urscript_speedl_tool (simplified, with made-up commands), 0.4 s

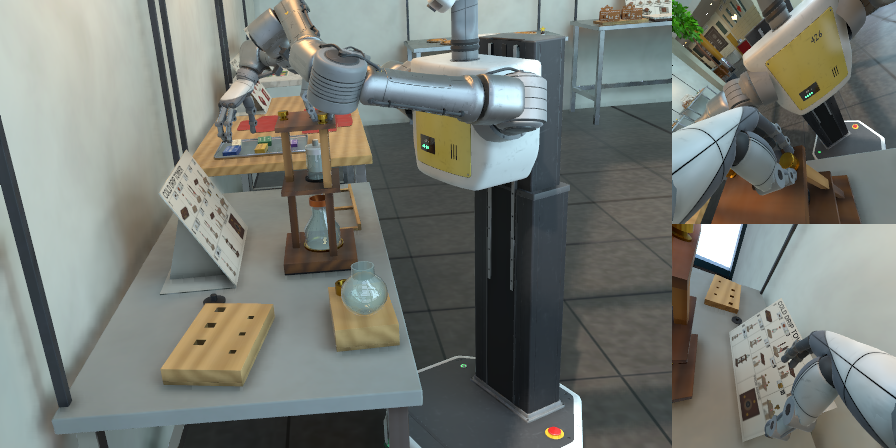R -299 411 1871, 0 100 0, -64 0 -77, 89, tips 10 -1 133, 26 104 135, 7 104 135, -11 44 71. L -57 324 1615, 0 100 1, -91 0 -42, 17, tips 15 -32 134, 26 -66 136, 7 -64 135, -12 -47 60. Base. Camera 727, -3 35 94, 100 7 0

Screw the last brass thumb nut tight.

right: speedl(in_tool([0.000, 0.001, 0.000, 0.00, 0.00, 0.00]), a=5)
right: rq_move(36)
right: set_thumb([0.000, 0.000, 0.000])
right: set_index([0.000, 0.000, 0.000])
right: set_middle([0.000, 0.000, 0.000])
right: set_ring([0.000, 0.000, 0.000])
left: speedl(in_tool([0.000, 0.000, 0.000, -0.02, 0.01, -0.10]), a=5)
left: rq_move(250)
left: set_thumb([-0.002, 0.013, 0.004])
left: set_index([0.002, -0.008, 0.005])
left: set_middle([0.000, -0.007, 0.002])
left: set_ring([0.000, 0.000, 0.000])
set_base([0.000, 0.000, 0.000])
